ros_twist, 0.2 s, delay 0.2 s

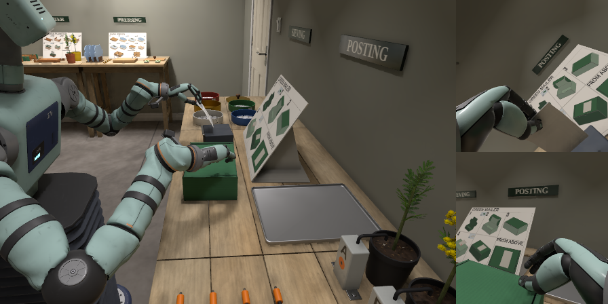R 586 -40 948, 29 71 -64, 94 -11 31, 13, tips 13 26 105, 17 52 106, 3 52 105. L 543 309 1010, 74 1 -67, -67 0 -74, 0, tips 12 -33 103, 16 -41 105, 4 -42 105. Base. Camera 497 -754 1318, 13 89 -44, 99 -14 1

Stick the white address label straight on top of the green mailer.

right_twist: {linear: {x: 0.002, y: -0.002, z: -0.001}, angular: {x: 0.00, y: 0.00, z: 0.00}}
right_gripper: {position: 0.014}
right_thumb: {thumb_x: 0.000, thumb_y: 0.000, thumb_z: 0.000}
right_index: {index_x: 0.000, index_y: 0.000, index_z: 0.000}
right_middle: {middle_x: 0.000, middle_y: 0.000, middle_z: 0.000}
left_twist: {linear: {x: 0.023, y: -0.235, z: -0.004}, angular: {x: 0.00, y: 0.00, z: -0.10}}
left_gripper: {position: 0.000}
left_thumb: {thumb_x: 0.000, thumb_y: 0.000, thumb_z: 0.000}
left_index: {index_x: 0.000, index_y: 0.000, index_z: 0.000}
left_middle: {middle_x: 0.000, middle_y: 0.000, middle_z: 0.000}
cmd_vel: {linear: {x: 0.000, y: 0.000}, angular: {z: 0.00}}
